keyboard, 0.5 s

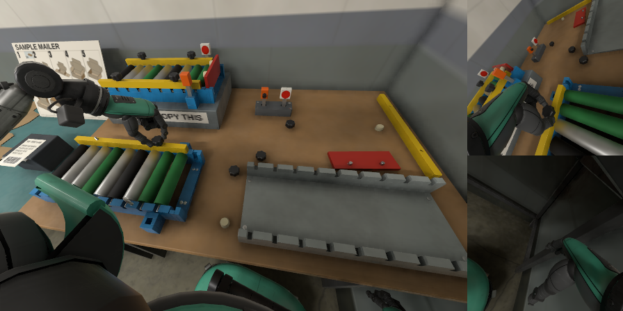R 326 645 -60, 0 100 0, 40 0 92, 96, tips 15 -12 123, 21 106 124, 4 106 125, -13 107 122, -28 104 102. L -228 305 318, 0 100 1, -80 1 -60, 11, tips 18 -28 124, 15 -66 126, 6 -43 63, -10 -41 57, -22 -41 52. Base. Head 24 42. Camera 1248, -5 77 63, 100 7 0

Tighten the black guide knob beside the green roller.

L> r1 e13 x11 thumb -2 1 0 middle 0 -2 -1 ring 0 -2 -1
